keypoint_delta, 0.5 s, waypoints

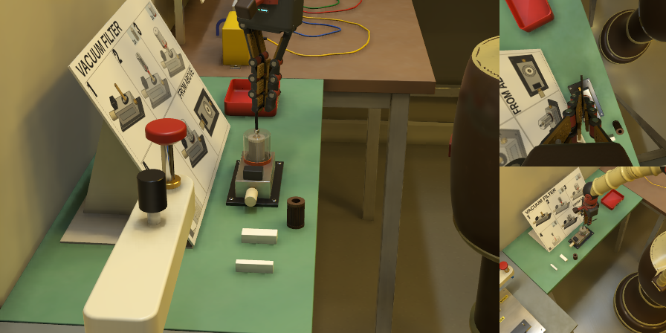R 20 488 1234, -5 100 0, 90 4 -43, 2. Camera 616, 0 44 90, 100 1 0

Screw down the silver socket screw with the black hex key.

R510500490508500507492500500
